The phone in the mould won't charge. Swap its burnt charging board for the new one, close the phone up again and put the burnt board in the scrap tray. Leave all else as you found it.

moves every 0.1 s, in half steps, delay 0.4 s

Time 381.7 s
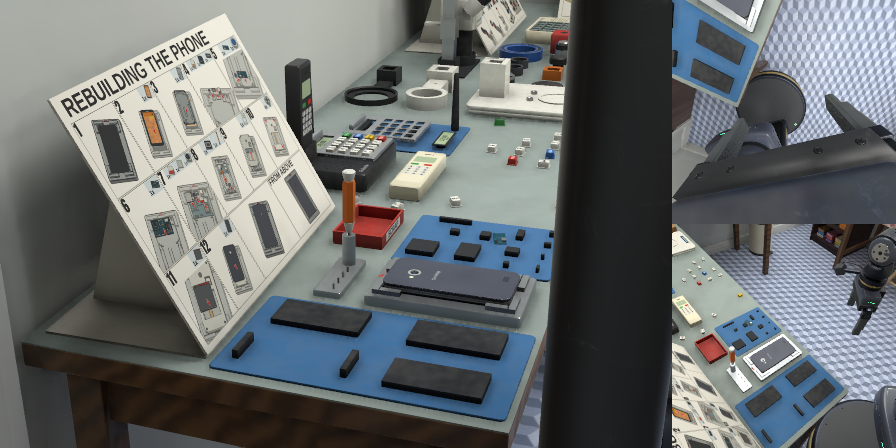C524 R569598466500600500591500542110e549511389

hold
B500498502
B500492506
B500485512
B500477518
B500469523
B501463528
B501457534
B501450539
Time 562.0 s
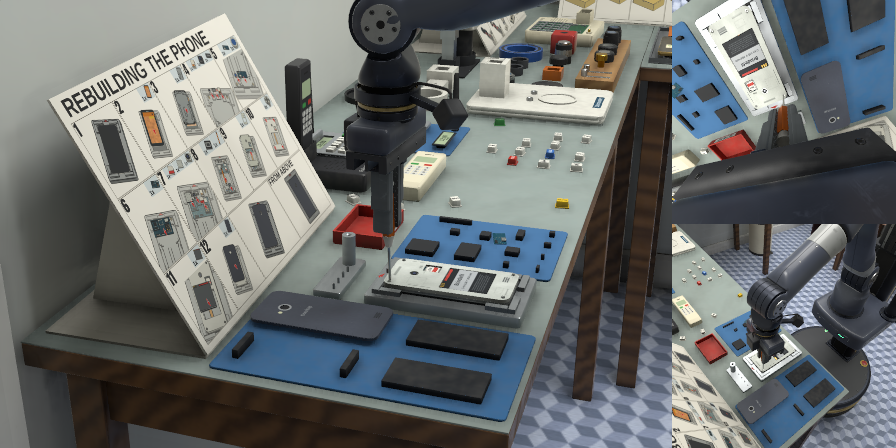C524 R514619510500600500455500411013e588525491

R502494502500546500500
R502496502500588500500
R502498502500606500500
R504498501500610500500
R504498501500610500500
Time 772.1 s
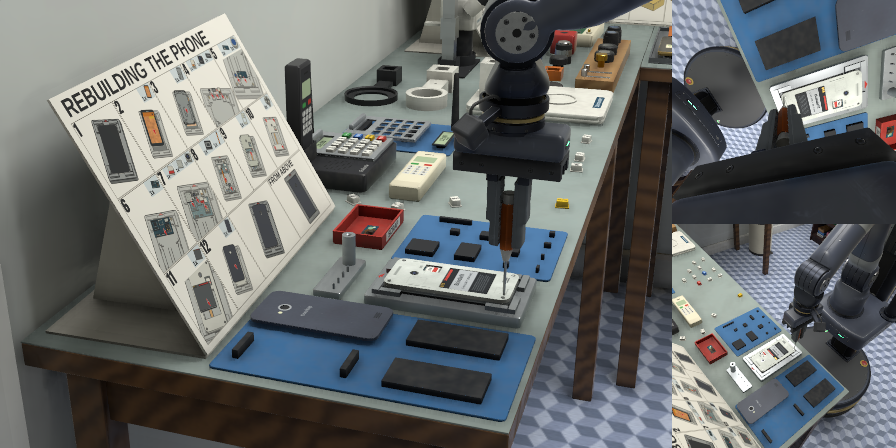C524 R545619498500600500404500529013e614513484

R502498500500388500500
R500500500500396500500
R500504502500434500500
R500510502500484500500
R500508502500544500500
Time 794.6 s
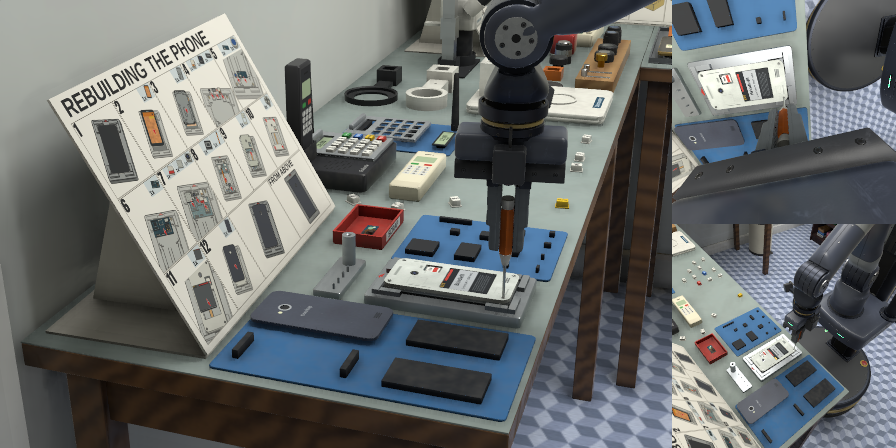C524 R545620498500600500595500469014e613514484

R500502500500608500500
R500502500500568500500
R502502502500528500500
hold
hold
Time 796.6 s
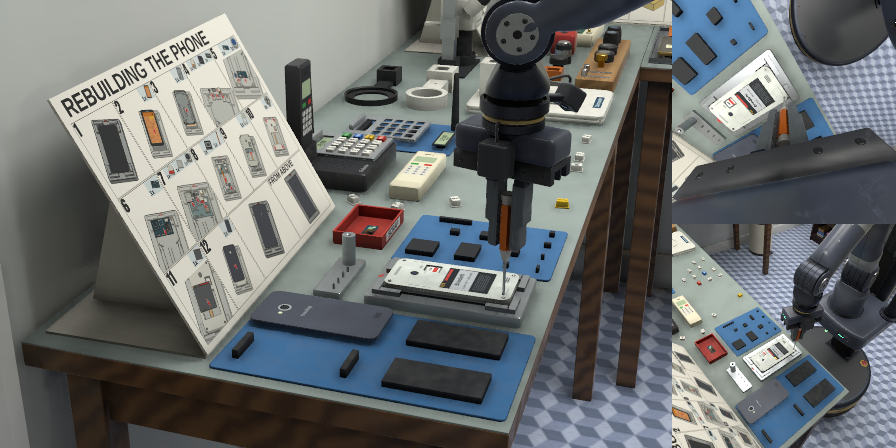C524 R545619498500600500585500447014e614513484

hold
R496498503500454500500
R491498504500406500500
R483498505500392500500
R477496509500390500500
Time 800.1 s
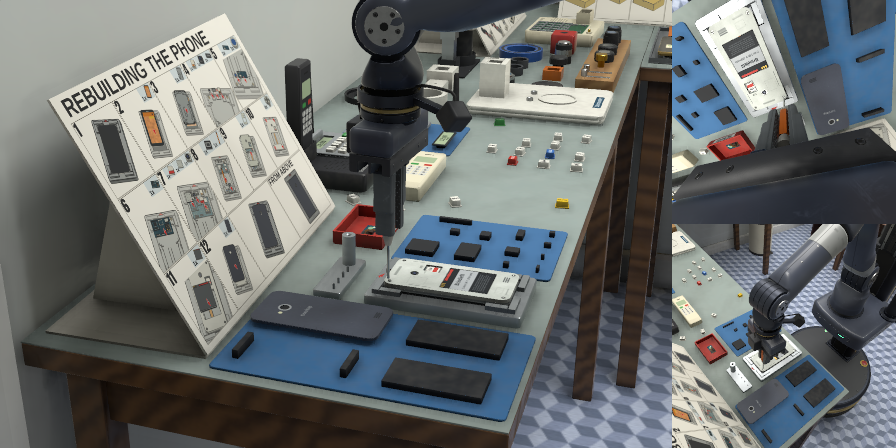C524 R514619509500600500456500410014e589525491

R502504500498608498500
R502504500498612498500
R502504500500614500500
R502504498500612500500
R502504500498612500500
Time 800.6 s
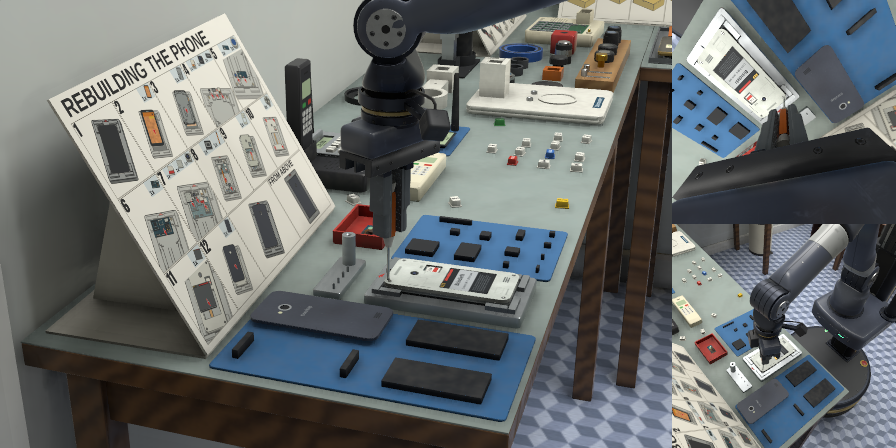C524 R514620509499600500422500437014e589525491

R500504500498612500500
R500504500498612500500
R500504500498614500500
R500504500498612500500
R500504500498614500500
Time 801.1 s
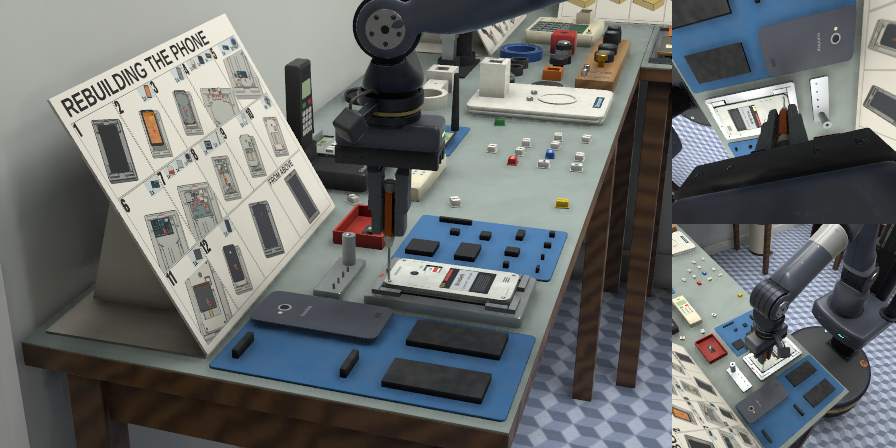C524 R514620510499600501407499536014e589525491

R500504500498614500500
R502506500498612502500
R502504500500612502500
R500504502500612500500
R500504502498612500500
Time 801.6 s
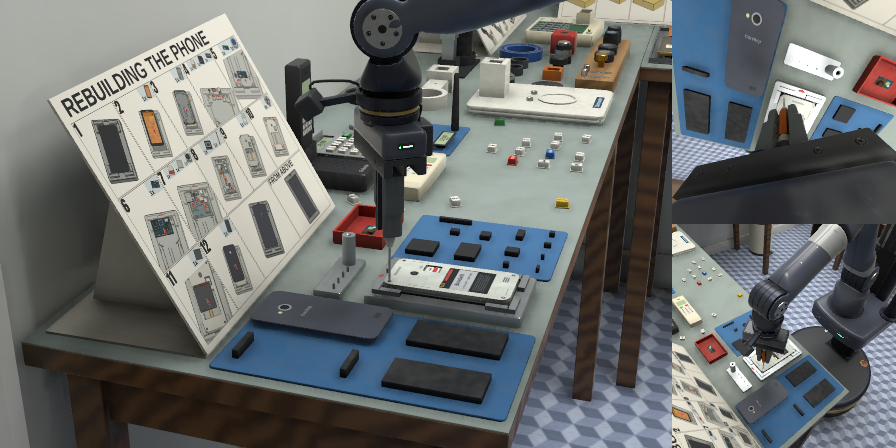C524 R514620510500600500485500599014e588525491

R500504502498614502500
R500504502500612502500
R502504502500612502500
R502504502500614502500
R502504500500614502500
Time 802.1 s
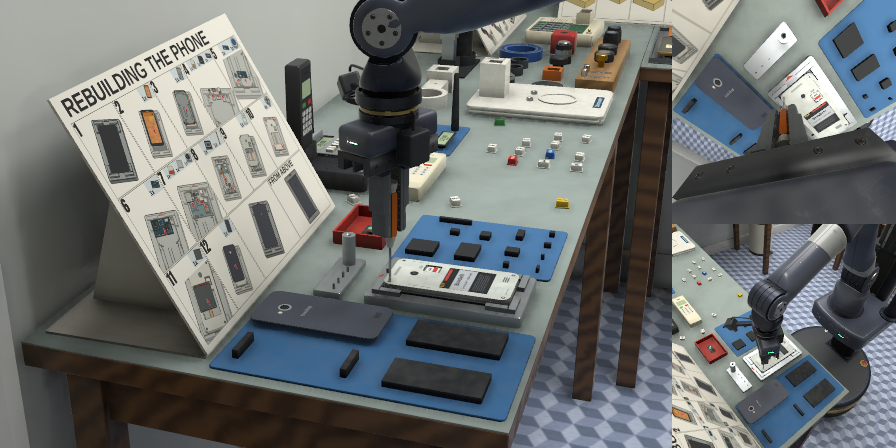C524 R514620510501600500578500562014e588525491

R502504500500612500500
R502504500500612500500
R502504500500612500500
R502504500500614500500
R502504500500614500500
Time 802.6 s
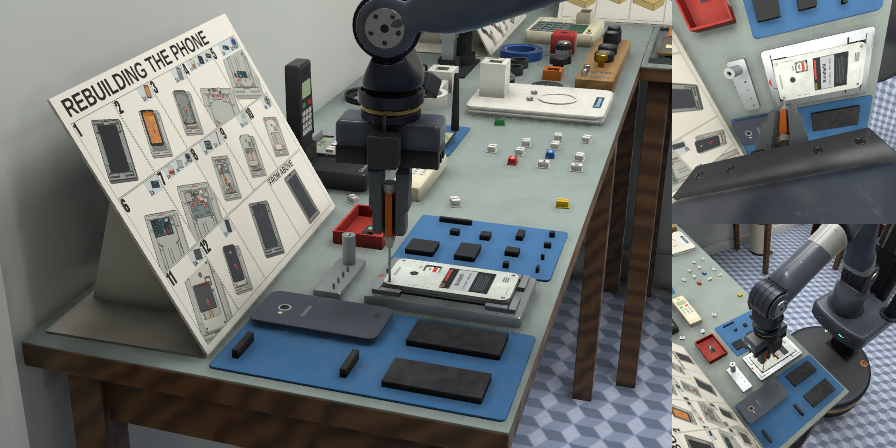C524 R515620510500600500593500464014e589525491

R502504502500606500500
R502504502500566500500
hold
hold
hold
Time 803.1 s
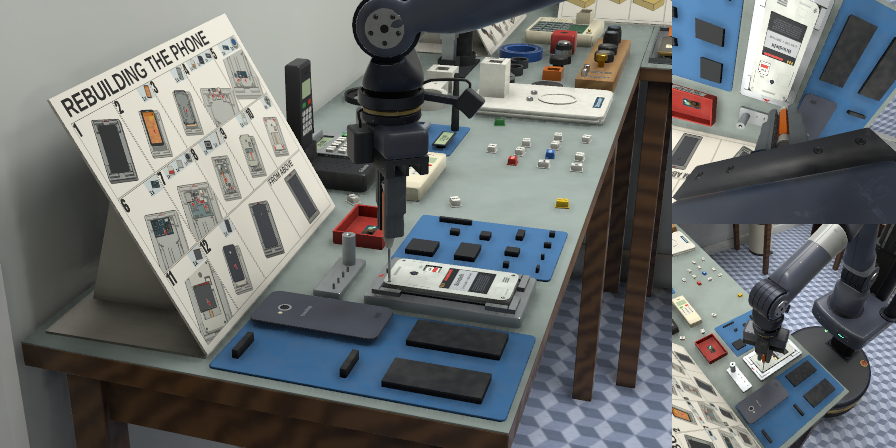C524 R515620510500600500516500401014e589525491

R502498500
R502494500500494500500
R502492502500454500500
R502494502500412500500
R500498502500394500500
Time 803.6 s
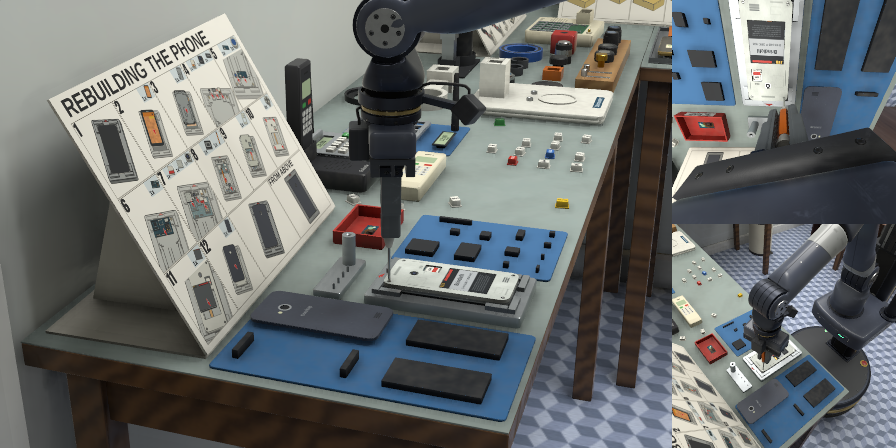C524 R515620510500600500497500400014e589525491

R500500502500390502500
R500500500500390502500
R500498500500390500500
R500498500500388500500
R500498502500388500500
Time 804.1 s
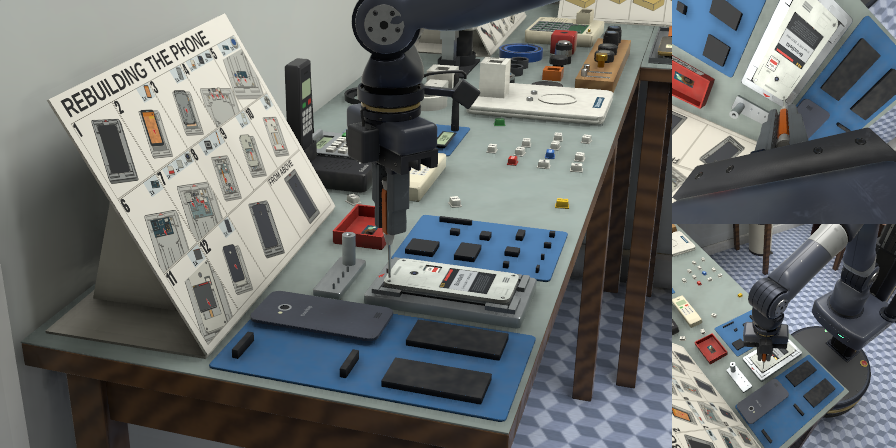C524 R514619510500600500558500418014e589525491

R502498502500388500500
R502500500500388500500
R502500500500390500500
R500498500500388500500
R500498500500390500500
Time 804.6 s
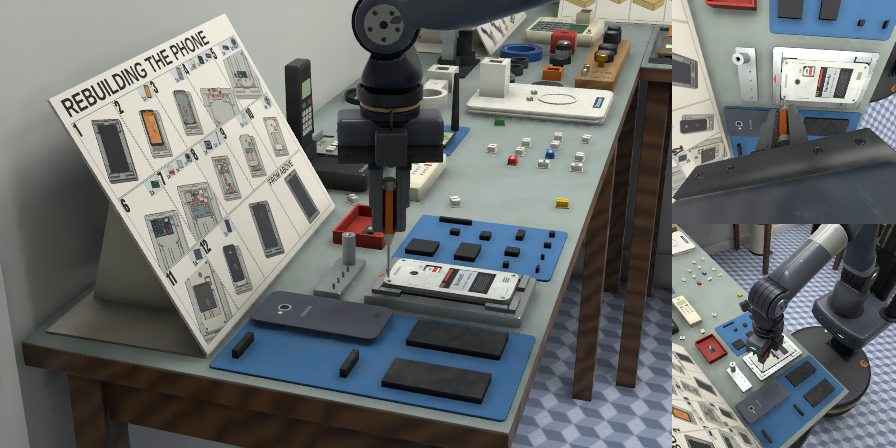C524 R514619510500600500600500509014e589525491

R502498500500390500500
R502498500500390500500
R502498500500388500500
R502500500500388500500
R502500500500388502500
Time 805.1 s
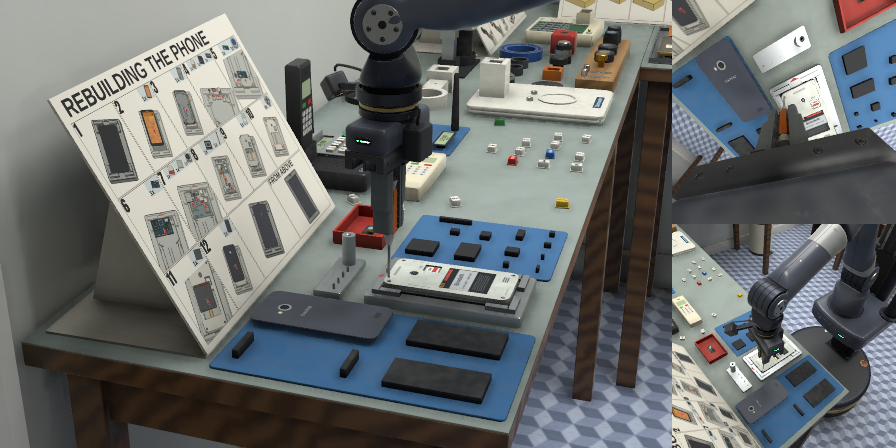C524 R514619510500600500542500591014e589525491

R502498500500390502500
R502498500502390500500
R504498499502390500500
R504500499500388500500
R502498502500388500500
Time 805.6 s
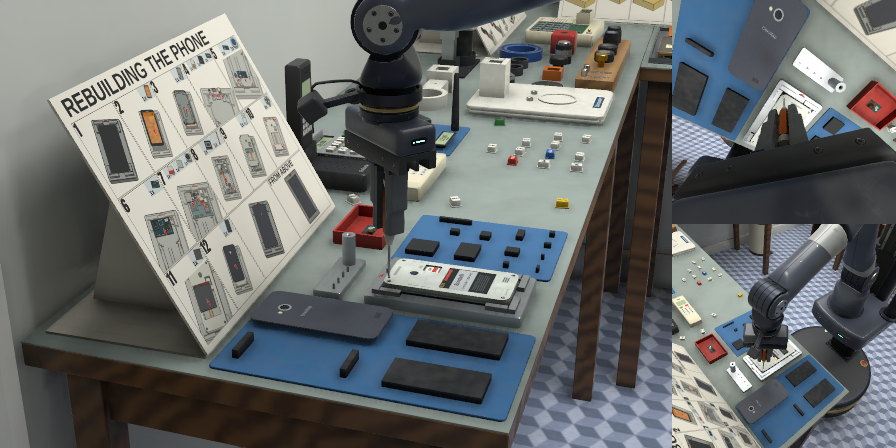C524 R514619509500600500442500582014e589525491

R502498502500390500500
R502498500500390500500
R504500499500390500500
R502500500500388500500
R502500502500396500500
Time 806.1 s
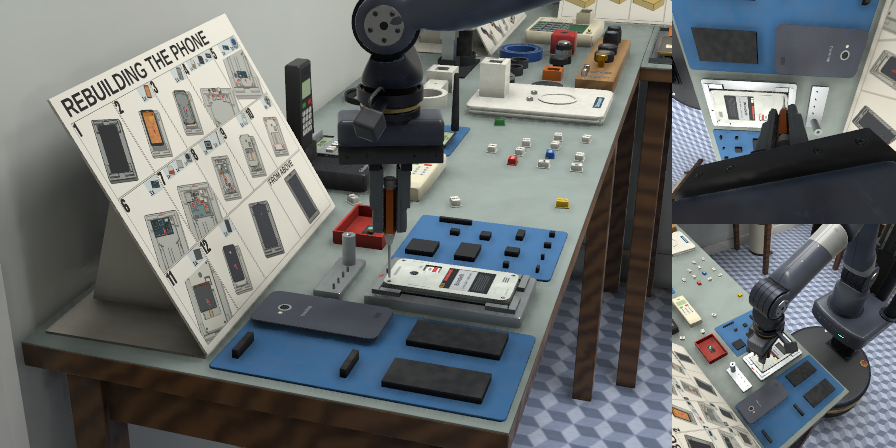C524 R514619510500600500400500491014e589525491

R502504502500434500500
R502508502500484500500
R500506500500542500500
R500502500500588502500
R500502500500608502500
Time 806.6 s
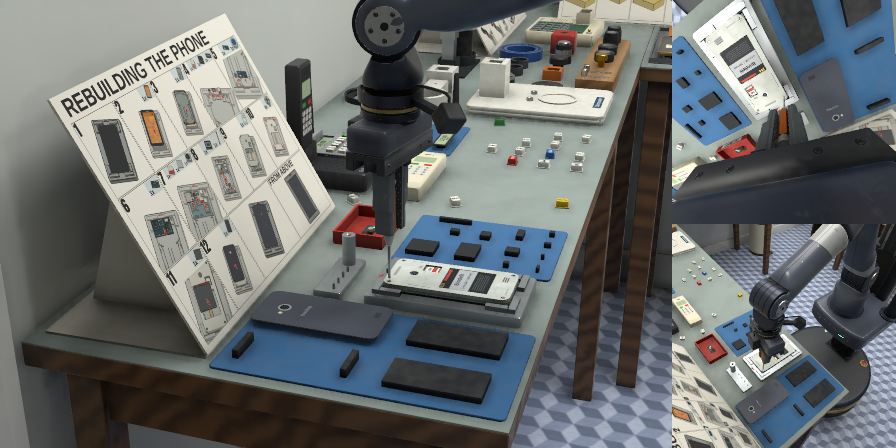C524 R515619509500600500452500412014e589525491

R500504500498614500500
R500504500498614500500
R500504500500612500500
R500504498500614500500
R500504500500614500500
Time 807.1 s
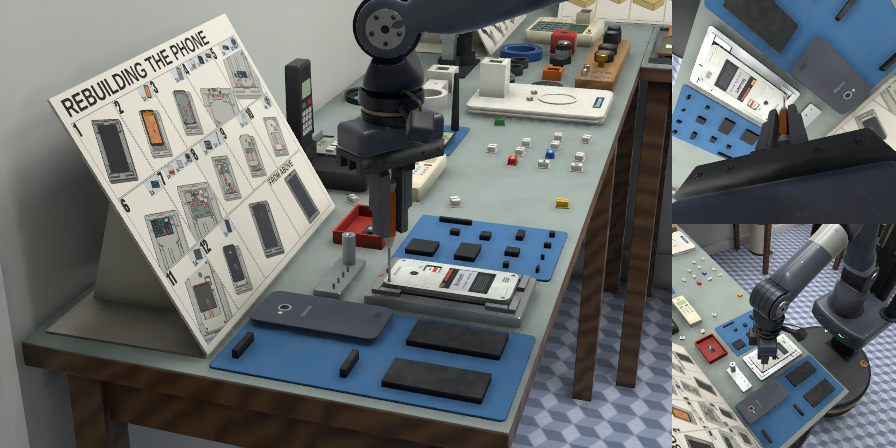C524 R515620509500600500411500455014e589525491

R500504500500616500500
R500504500500614500500
R500504500500612502500
R500504500500612502500
R500504502498614500500
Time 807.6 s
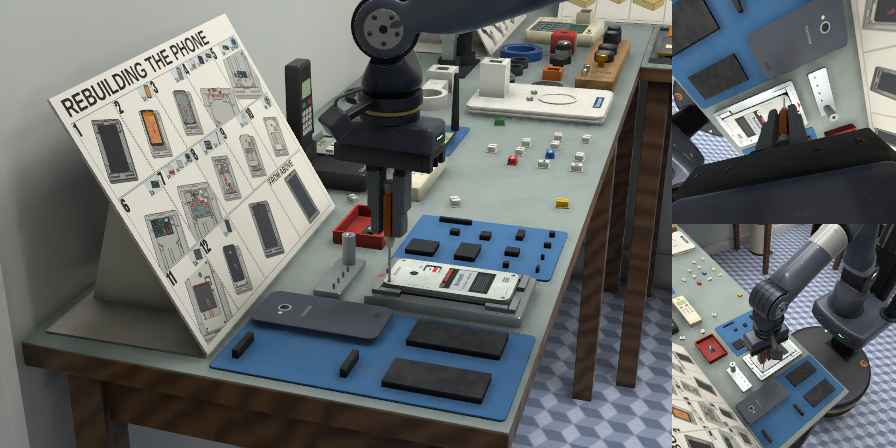C524 R514620509500600500417500555014e589525491

R500504502498614500500
R500504502500614500500
R500504502500614502500
R502504502500612502500
R502504502500614500500
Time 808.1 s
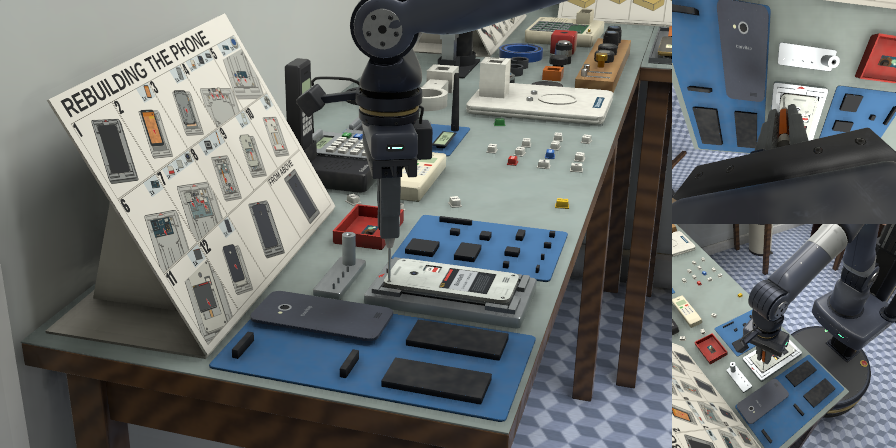C524 R514620509500600500505500600014e588525491

R502504502500614500500
R502504502500614500500
R504504501500614500500
R504502501500614500500
R504502501500614500500
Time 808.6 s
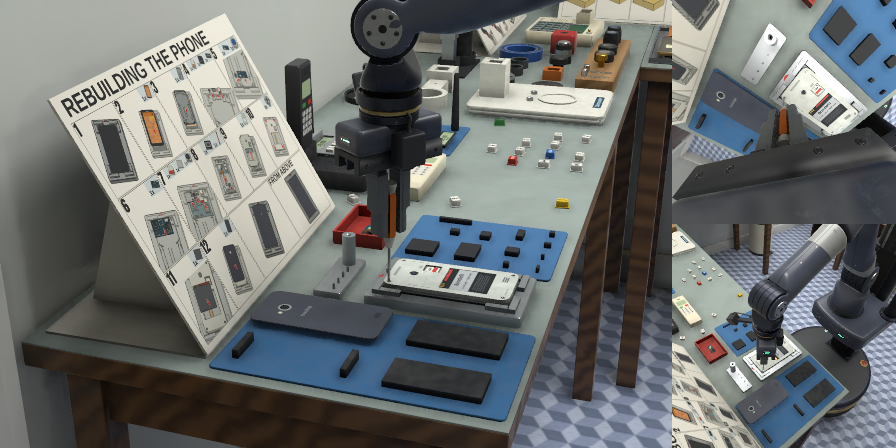C524 R514620510500600500589500546014e588525491

R504504499500614500500
R504504499500614500500
R504504499500614500500
R502504500500614500500
R502504500500606500500
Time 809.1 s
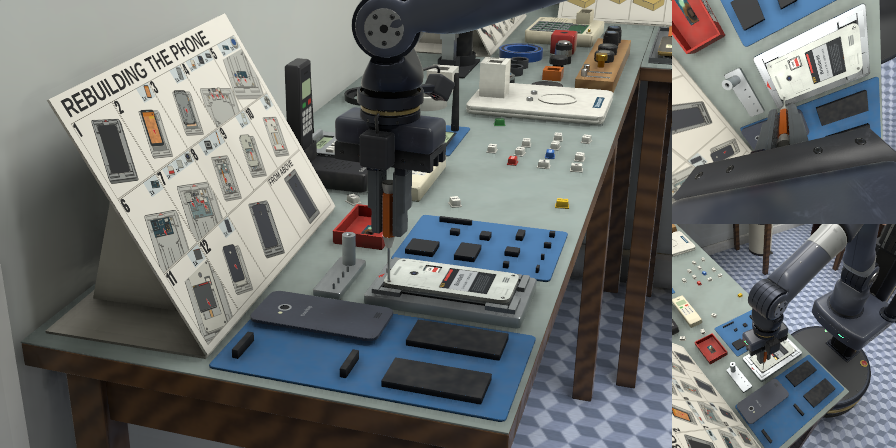C524 R514620510500600500584500445014e589525491

R502504500500566500500
R502504502500526500500
hold
hold
R502504500500502500500
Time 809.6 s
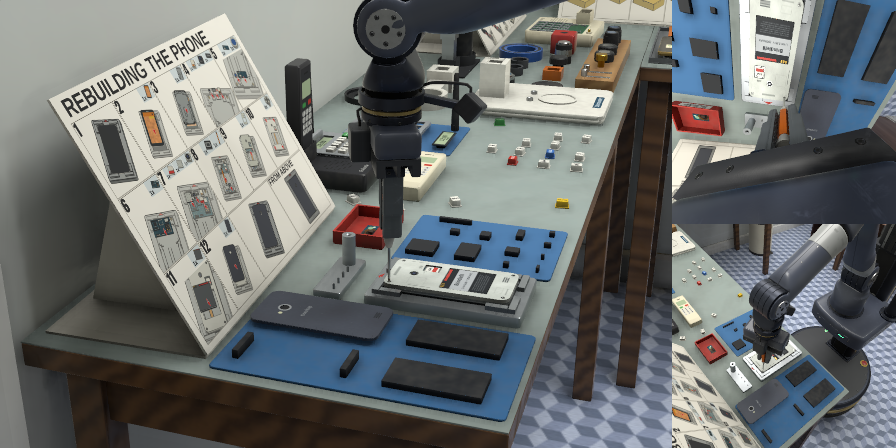C524 R515620510500600500501500400014e589525491

R502500500
R502496500
R502494502500476500500
R502494502500432500500
R502496502500400500500
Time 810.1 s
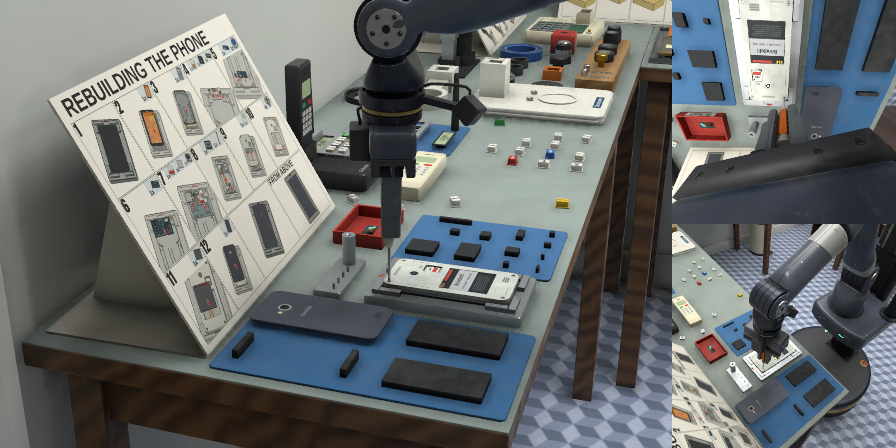C524 R515620510500600500496500400014e589525491

R500498502500390500500
R500498502500388500500
R500500500500388500500
R500500500500390500500
R500498500500388500500
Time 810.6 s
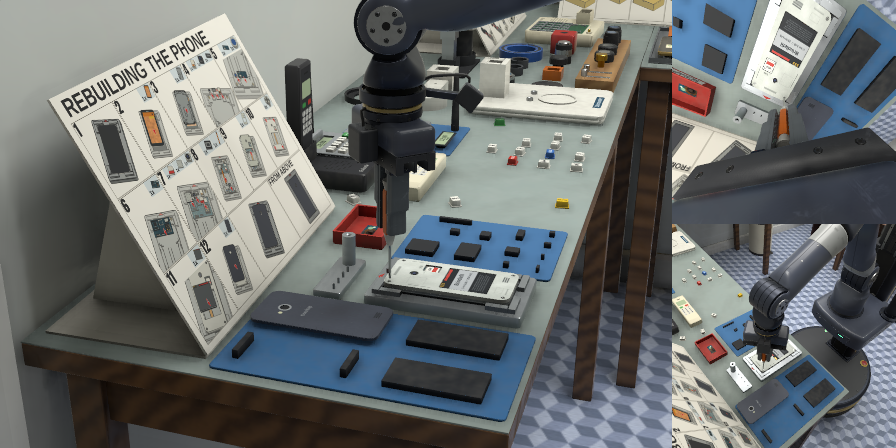C524 R515619510500600500549500413014e589524491

R500498500500388500500
R500498500500390500500
R502498500500388500500
R502500500500388500500
R502500500500390500500
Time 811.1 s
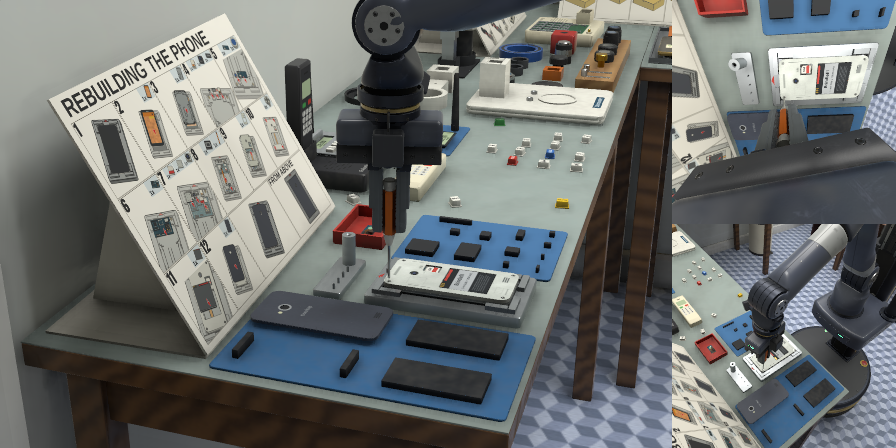C524 R514619510500600500600500498014e589525491

R500500500500388500500
R502498500500390500500
R502498500500390500500
R502498500500388500500
R502500500500390500500
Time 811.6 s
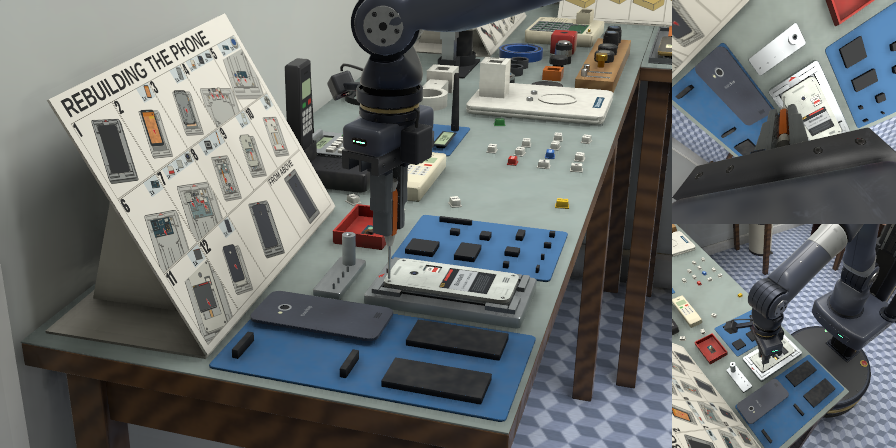C524 R514619510500600500551500586014e589525491

R502500500500390500500
R502498500500388502500
R502498500500390502500
R502498500502390500500
R502498500502388500500
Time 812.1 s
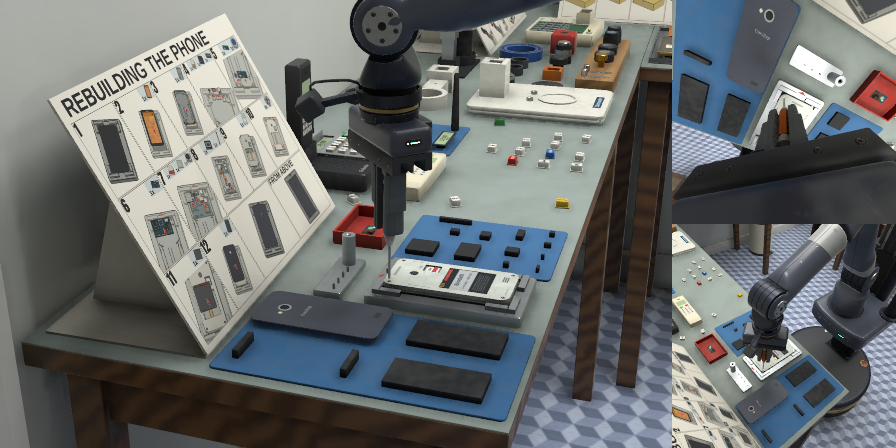C524 R514619510500600500452500588014e589525491

R504498499500388500500
R504500501500388500500
R502500502500390500500
R502500502500390500500
R502498502500388500500
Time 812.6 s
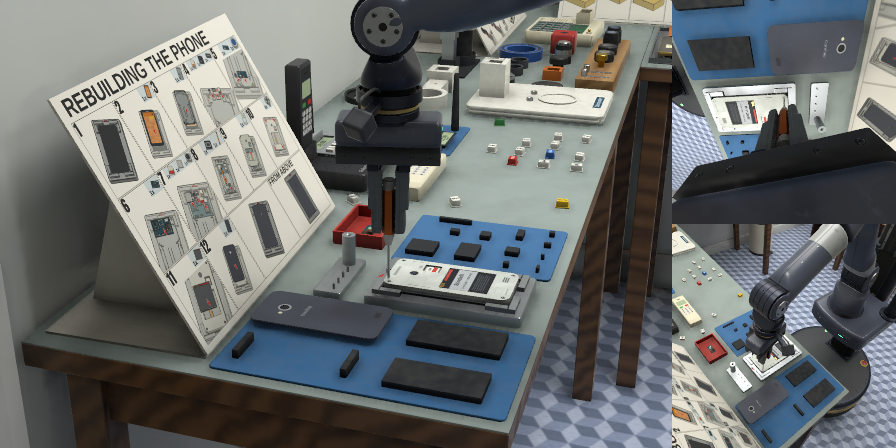C524 R514619509500600500400500502014e589525491

R502500502500414500500
R502506500500458500500
R502510500498514500500
R502506500498568500500
R502506500500602500500
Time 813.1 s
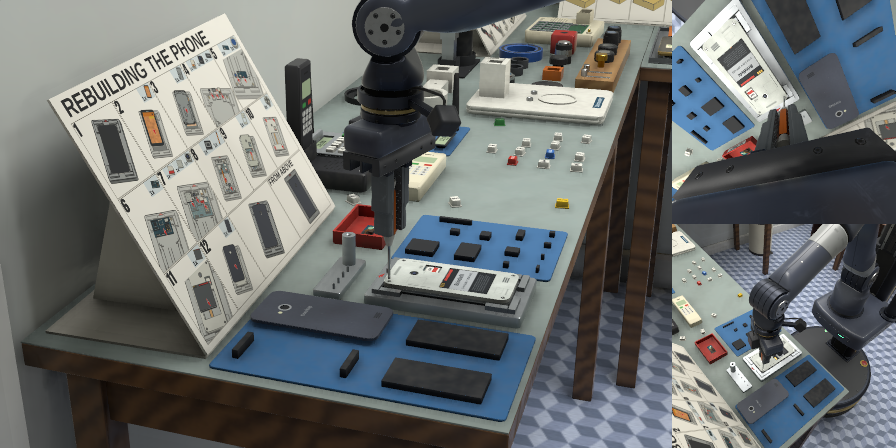C524 R515619510500600500446500416014e589525491

R502506500500612500500
R500506500500614500500
R500506500500614500500
R500506500500614500500
R500506500500614500500
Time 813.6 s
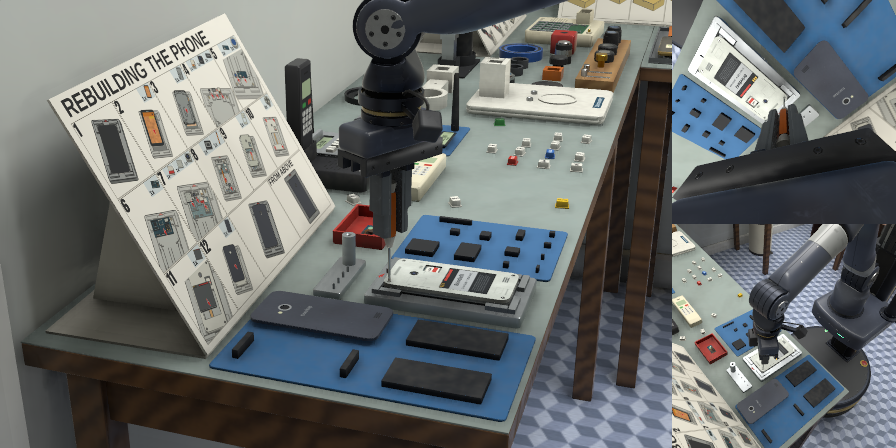C524 R515620510500600500416500446014e589525491

R498506500500612500500
R500506500500614500500
R500506502500614502500
R500504502500614502500
R500504502500614502500
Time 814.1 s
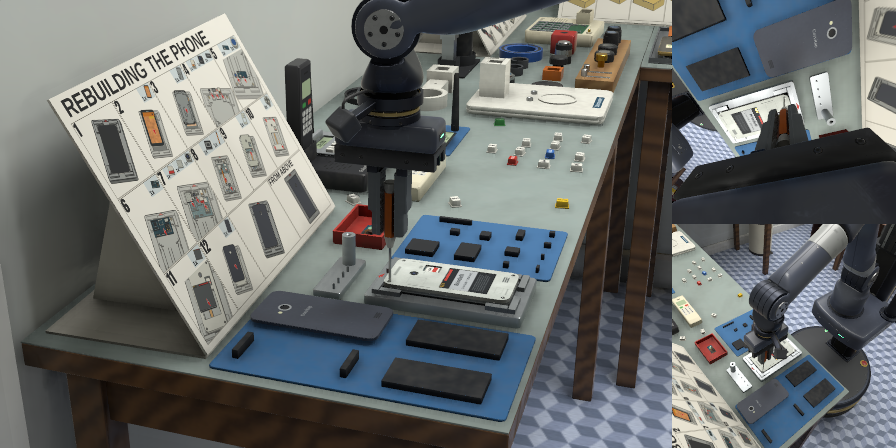C524 R514620509500600500411500546014e589525491

R500504502500612500500
R501504504500614500500
R501504504500614500500
R503504504500614502500
R503506504500614502500
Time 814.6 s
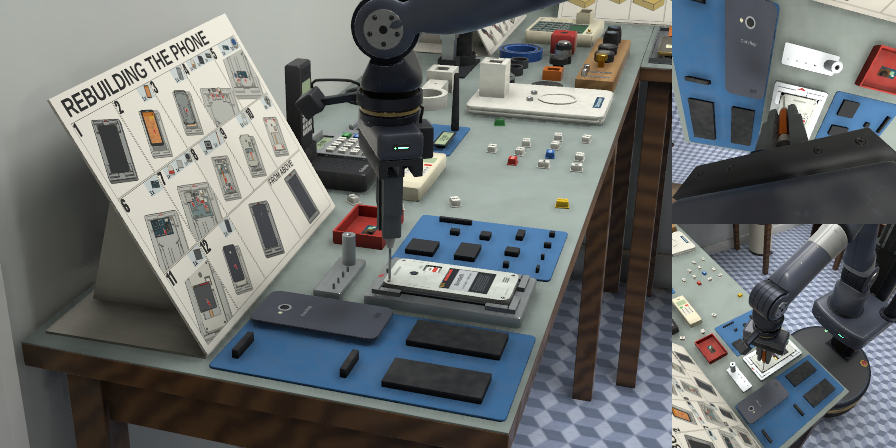C524 R514620509500600500495500600014e588525491

R503504504500614500500
R502504502500614498500
R502504502502614500500
R504504501502614500500
R504504501500612500500
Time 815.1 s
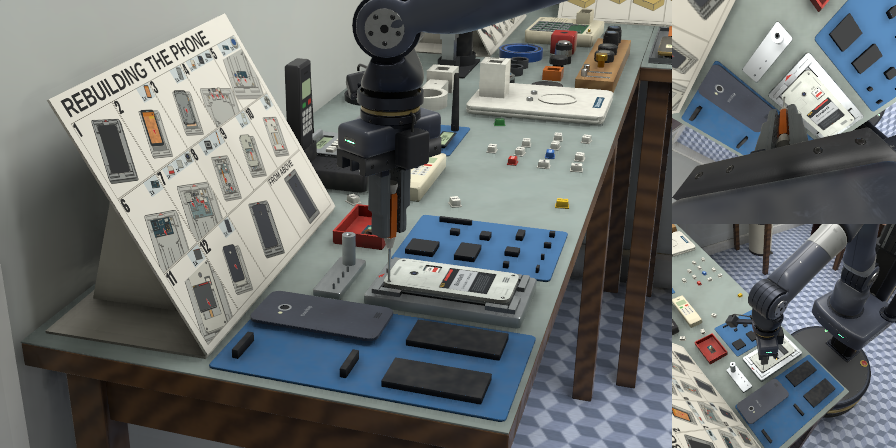C524 R514620510499600500584501554014e589525491

R504504501500614500500
R504504501500614500500
R504504499500614500500
R504504499500614498500
R502504500500612498500
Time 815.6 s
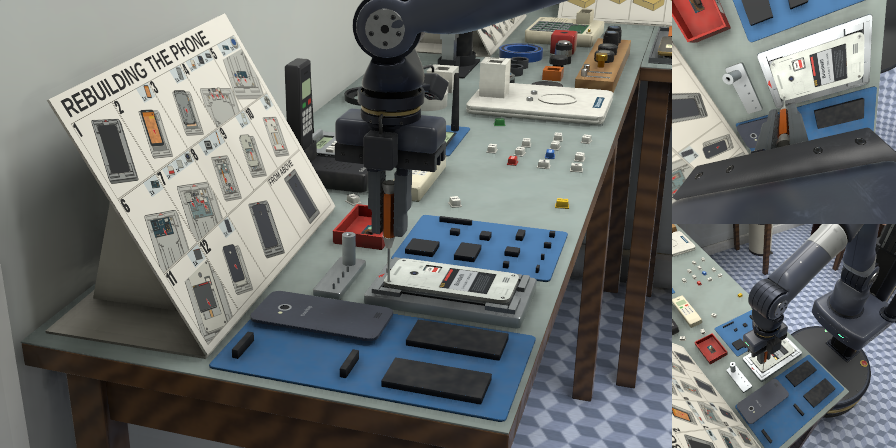C524 R514620510499600500589500455014e589525491

R502504500500590500500
R502504500500544500500
hold
R502504500
hold
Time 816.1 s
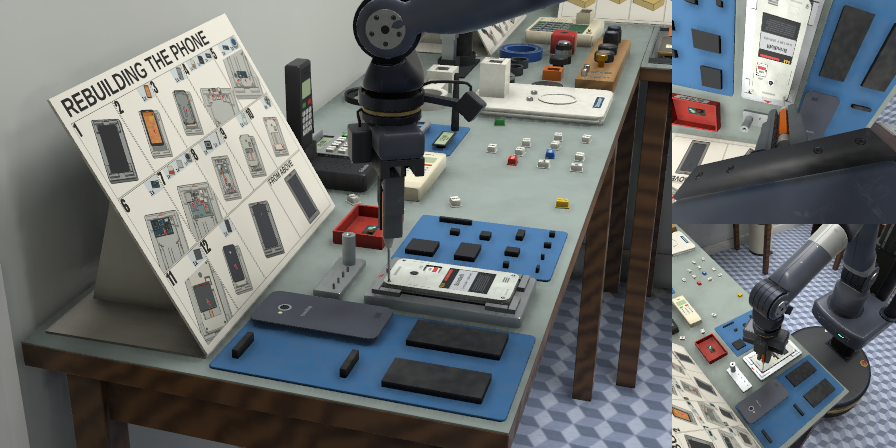C524 R515620510500600500507500400014e589525491

R502502500
R502496500
R502492500500478500500
R500492502500432500500
R500496502500400500500
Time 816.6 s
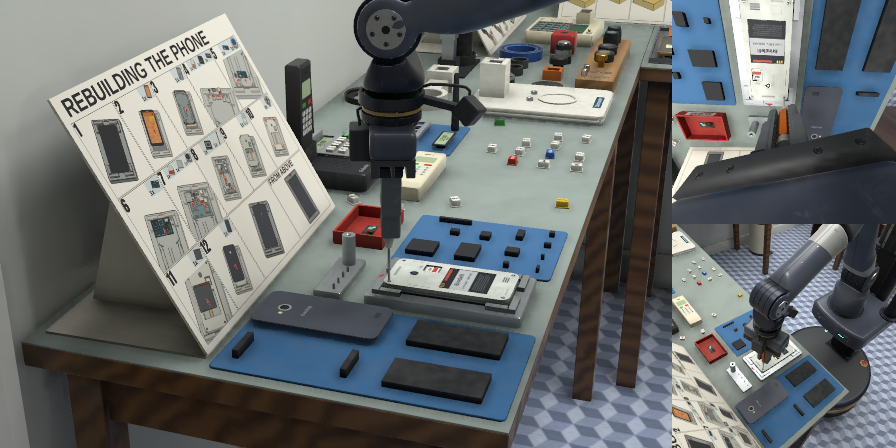C524 R515620510500600500497500400014e589525491

R502500502500392500500
R502500500500388500500
R500498502500388500500
R500498502500388500500
R500498502500390500500
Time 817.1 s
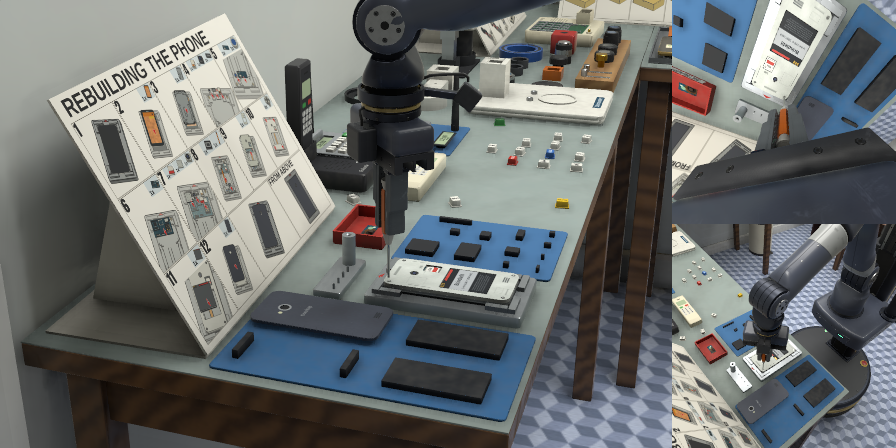C524 R514619510500600500549500413014e589525491

R500500500500390500500
R502500500500390500500
R502500500500390500500
R502498500500390500500
R500498500500388500500
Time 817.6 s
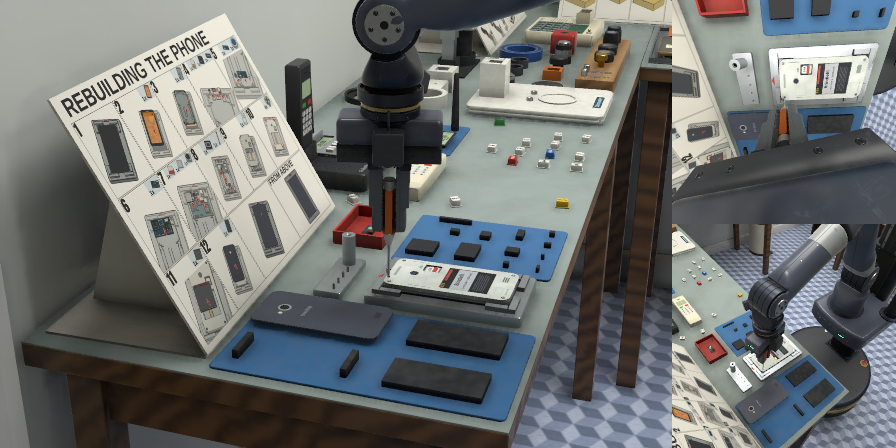C524 R514619510500600500600500499014e589525491

R500498500500390500500
R500500500500388500500
R502500500502388500500
R502498500502390500500
R502498498500390500500
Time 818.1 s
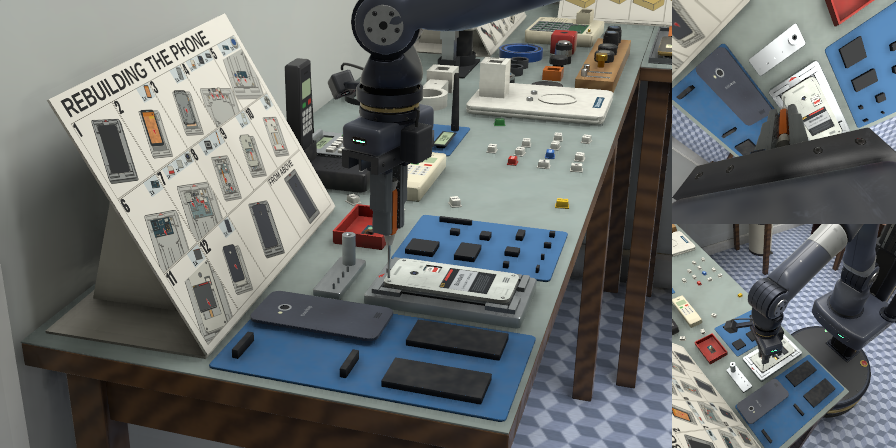C524 R514619510500600500551500586014e589525491

R502498500500388500500
R504498499500388500500
R504498499500390500500
R502500500500390500500
R502500500500388500500
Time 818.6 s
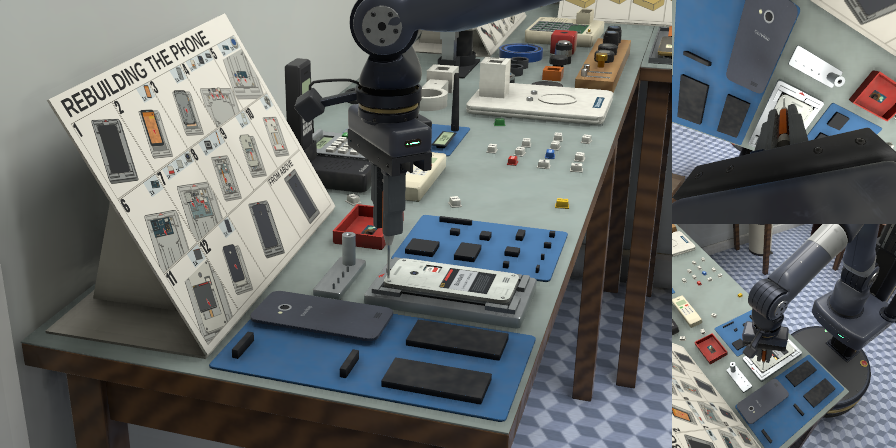C524 R514619510500600500451500587014e589525491

R502498500500388500500
R504498501500390500500
R502498502500388502500
R502498502500390502500
R502498502500390500500
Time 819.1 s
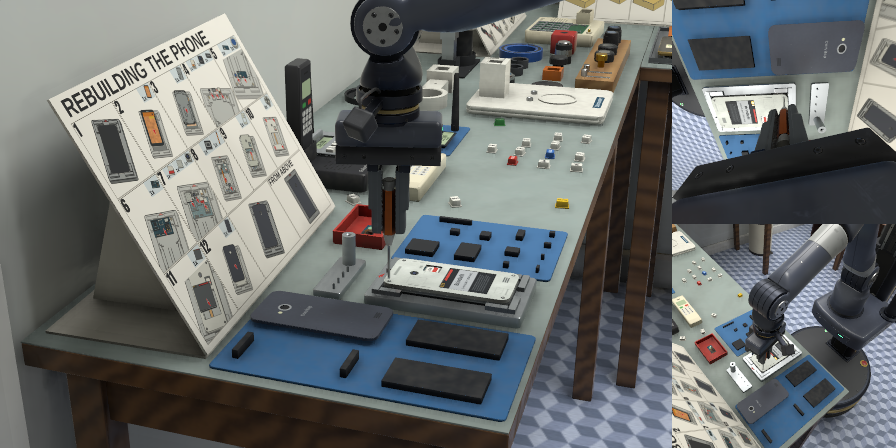C524 R514619509500600500400500502014e589525491

R502502502500414500500
R502508502500456500500
R502510500500514500500
R502504500500570500500
R502504500500602500500
